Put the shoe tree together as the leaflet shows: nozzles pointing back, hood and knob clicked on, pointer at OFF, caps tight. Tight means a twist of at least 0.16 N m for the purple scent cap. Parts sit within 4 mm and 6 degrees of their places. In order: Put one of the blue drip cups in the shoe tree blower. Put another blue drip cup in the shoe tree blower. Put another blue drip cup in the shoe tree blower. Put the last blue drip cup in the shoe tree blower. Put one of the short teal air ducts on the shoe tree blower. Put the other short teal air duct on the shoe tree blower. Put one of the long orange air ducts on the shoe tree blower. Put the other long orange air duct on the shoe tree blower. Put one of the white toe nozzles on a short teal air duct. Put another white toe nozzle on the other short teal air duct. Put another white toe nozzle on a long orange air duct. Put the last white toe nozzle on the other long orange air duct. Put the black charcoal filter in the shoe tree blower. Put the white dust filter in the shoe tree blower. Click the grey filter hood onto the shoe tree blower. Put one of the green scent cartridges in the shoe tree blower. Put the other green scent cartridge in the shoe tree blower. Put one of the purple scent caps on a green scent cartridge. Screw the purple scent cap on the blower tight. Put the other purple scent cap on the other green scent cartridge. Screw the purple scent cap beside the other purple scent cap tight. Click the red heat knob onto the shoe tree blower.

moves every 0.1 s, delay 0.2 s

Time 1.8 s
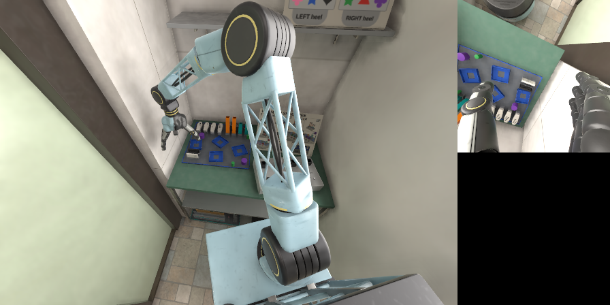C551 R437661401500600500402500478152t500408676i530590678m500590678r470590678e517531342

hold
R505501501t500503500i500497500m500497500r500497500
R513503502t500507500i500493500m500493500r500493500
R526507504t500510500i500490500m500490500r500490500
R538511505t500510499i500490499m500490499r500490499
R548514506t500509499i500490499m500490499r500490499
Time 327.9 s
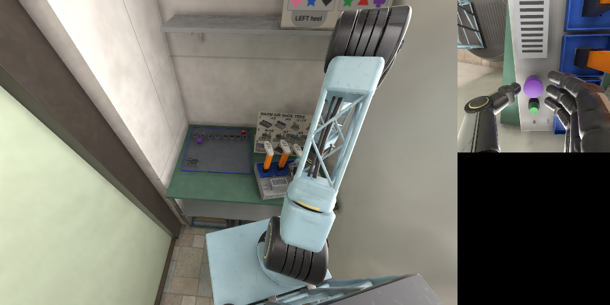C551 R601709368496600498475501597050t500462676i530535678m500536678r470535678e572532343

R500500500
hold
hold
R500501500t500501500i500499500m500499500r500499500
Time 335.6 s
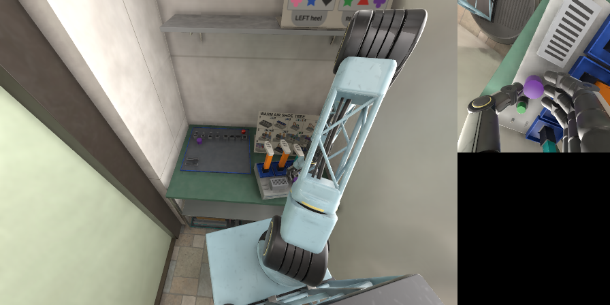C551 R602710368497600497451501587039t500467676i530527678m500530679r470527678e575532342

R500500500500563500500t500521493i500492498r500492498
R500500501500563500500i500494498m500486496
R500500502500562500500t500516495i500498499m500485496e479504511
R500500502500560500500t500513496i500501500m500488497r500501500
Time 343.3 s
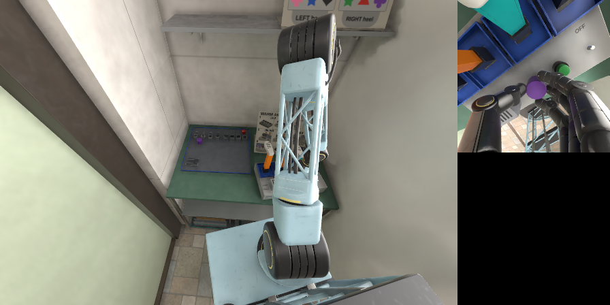C551 R601710369502600504580501440035t500474675i530515674m500533679r470514675e546539356

R500500500500523500500i500501501r500501501e486507507
R501500500500523500500t500514495
R501500500500523500500m500481495
R500501500500523500500i500501500r500501500
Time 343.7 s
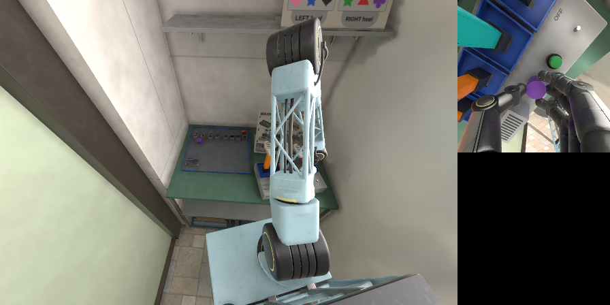C551 R601711369504600503556501417036t500474675i530516676m500533679r470515675e541542359

R500501500500523500500
R500500500500523500500t500513496
R500501500500523500500
R500501500500524500500e486510507
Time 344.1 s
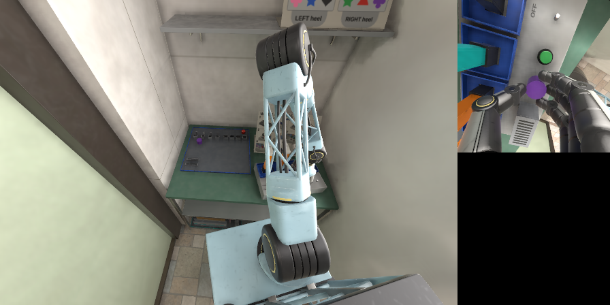C551 R601711369505600502527501404036t500474675i530517676m500533679r470516676e536544361

R500500500500524500500
R500500500500524500500
R500500499500519500500
R500500500500513500500
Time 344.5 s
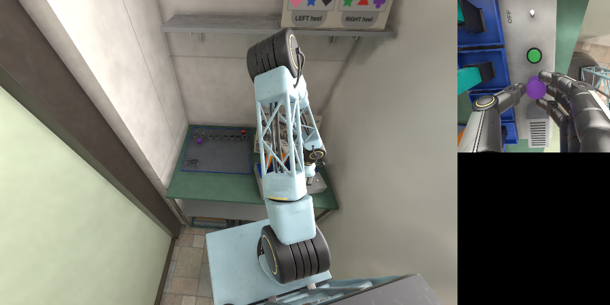C551 R602711369505600500494501400036t500474675i530517676m500533679r470516676e531548363

R499500500500509500500
R500500500500509500500
R500500499500509500500
R501500499500508500500
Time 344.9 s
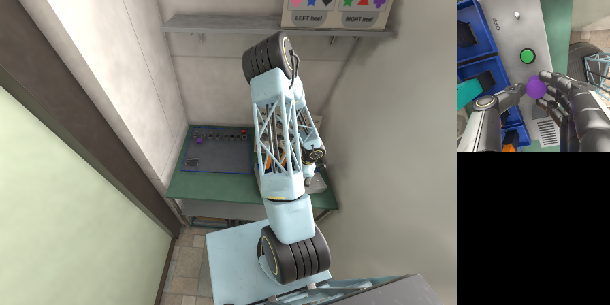C551 R602711369505600500481501402036t500474675i530517676m500533679r470516676e529549364

R501500499500506500500
hold
hold
R501500499500503500500
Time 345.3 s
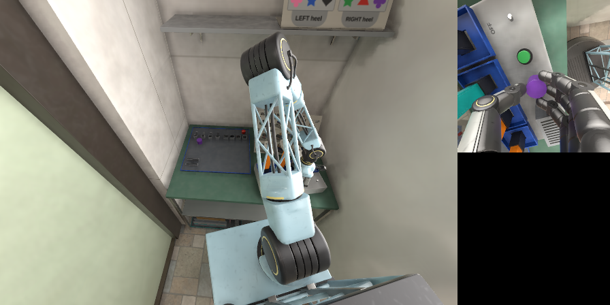C551 R601711369505600500471501404035t500474675i530517676m500533679r470516676e528550364

R501500499500505500500
R501500499500507500500
R500500499500506500500e494505502
R500500499499504500500
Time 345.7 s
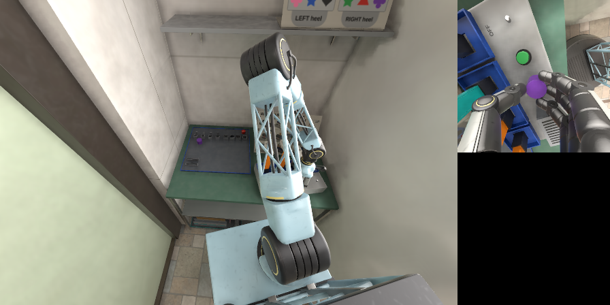C551 R602711369505600500466501406035t500474675i530517676m500533679r470516676e528550365

hold
hold
hold
R500499499500503500500
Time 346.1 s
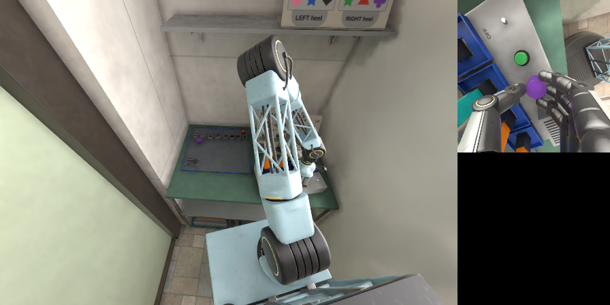C551 R602711369505600499464501407035t500474675i530517676m500533679r470516676e526551365

R500500499500506500500
R501500499500507500500
R501500498500507500500
hold
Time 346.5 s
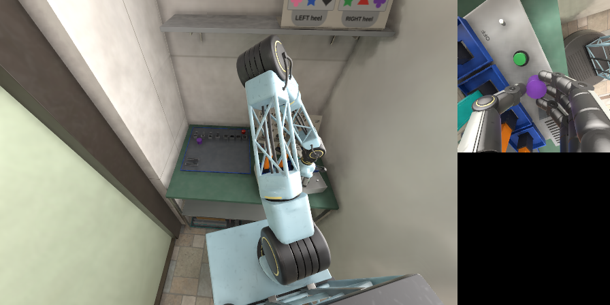C551 R602711369505600499459501409035t500474675i530517676m500533679r470516676e526552366

hold
R500500500500500500500
hold
hold
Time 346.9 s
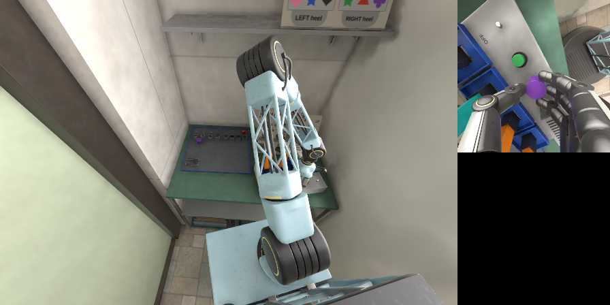C551 R602711369505600499456501410035t500474675i530517676m500533679r470516676e526552366

hold
Rt500510497m500484496
Rt500504499m500493499
Rt500499500m500500501
Ri500501500m500501500r500501500
Rt500499500i500502500r500502500
Rm500501499
Rt500498500i500503500m500502499r500503500
Rt500494500i500508501m500505499r500508501
Rt500488500i500514502m500507499r500515502
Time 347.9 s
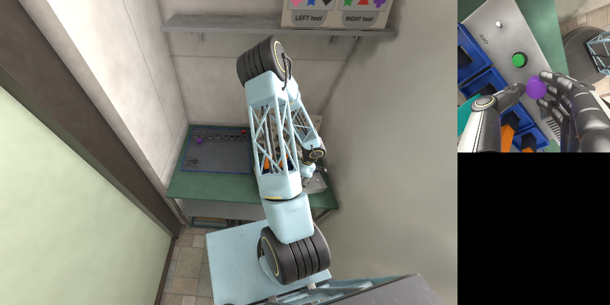C551 R602711369505600499456501410039t500472676i530518676m500535679r470518676e526552366

Rt500490500i500514502r500515502
Rt500494500i500510501m500502500
Ri500506501m500499500r500506501
Rm500497500
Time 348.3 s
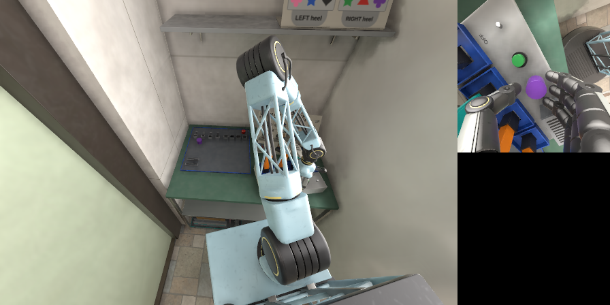C551 R602711369505600499456501410056t500462676i530533678m500541678r470533677e526552366

Rm500497500r500505501
Rm500496500
Rr500505500
Rr500506500
hold
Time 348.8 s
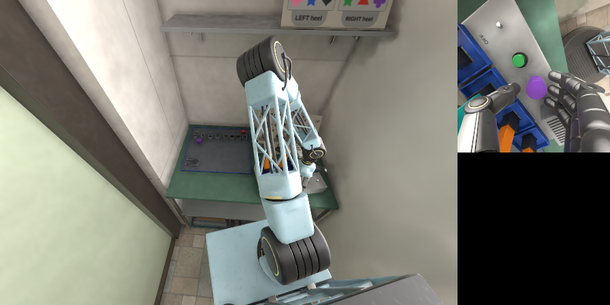C551 R602711369505600499456501410052t500461676i530536678m500537678r470534678e526552366

R499496499t500499500i500501500m500501500r500507500
R499486498500501500500
R498472498
R498457500r500501500
R498446500r500497500e477472467
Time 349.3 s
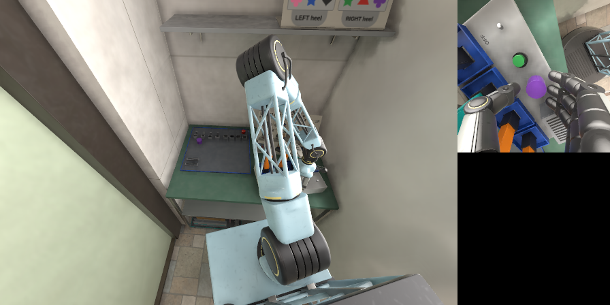C551 R602709369505600499455501410053t500461676i530536678m500537678r470539678e525551364

R500438500e474471463
R499434499499499500500e474472460
R496433501499497500500e474472457
R488437506499494500500e473476456
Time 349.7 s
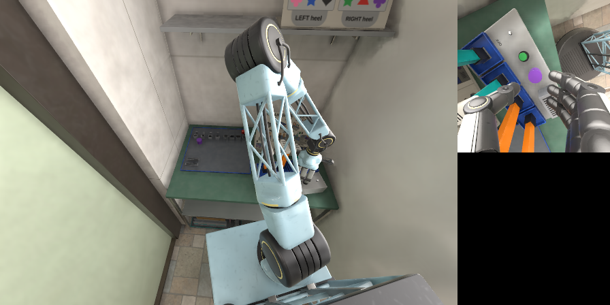C551 R602685369505600500455502411054t500461676i530537678m500538678r470538678e514536347

R477447515499491500500e472483461
R467459523499488501500e472490466
R456476529499485501500e473495473
R449490532499483500500e475499479
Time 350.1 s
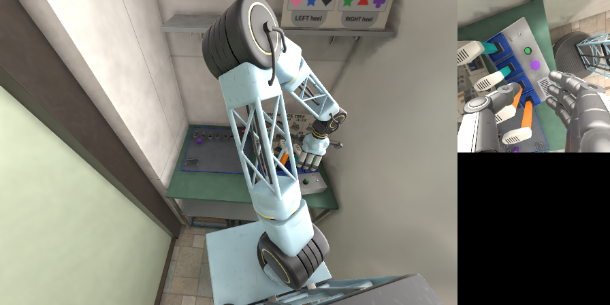C551 R595662373505600500464502407054t500461676i530537678m500538678r470538678e503528331

R445500535499482500500
R444504537499482500500
R444507537499482501500
R443509536500481501500
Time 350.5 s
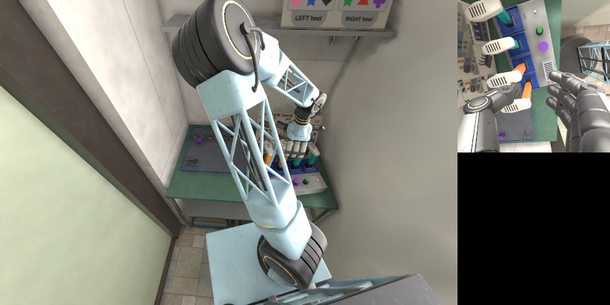C551 R578657384505600500483500401054t500461676i530537678m500538678r470538678e496528325

R444510537500481501500
R444511537500481501500
R444513537500482501500
R443515536501482501500
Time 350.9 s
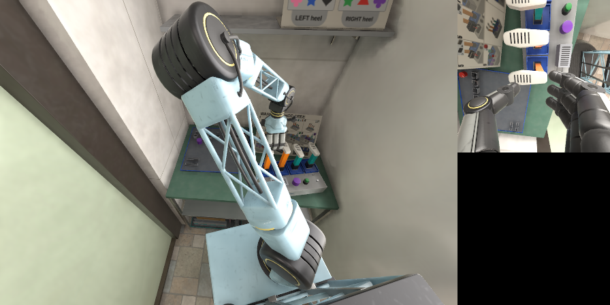C551 R552661400505600499512499401054t500461676i530537678m500538678r470538678e486533324

R444517535501482501500
R445518535501481501500
R446520534500481501500
R446522533500482501500e483524514
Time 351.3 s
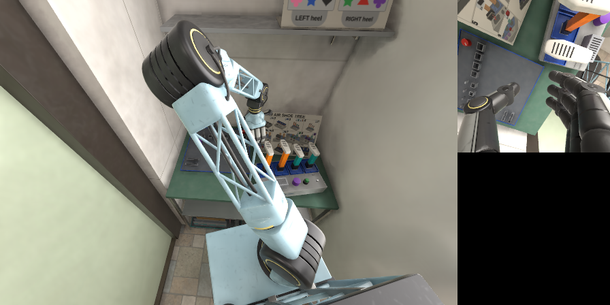C551 R530667415505600500537498407054t500461676i530537678m500538678r470538678e479539328

R446523533500482501500
R447524534501482500500
R448525533501481500500
R449527531501481501500
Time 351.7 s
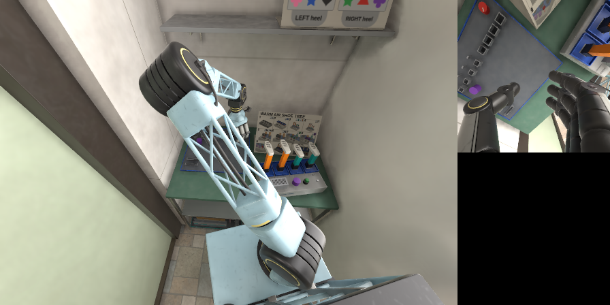C551 R508676428505600500559497420054t500461676i530537678m500538678r470538678e473550334

R450529530501482501500
R451530530501482501500
R451531532501482501500
R451531533501482501500
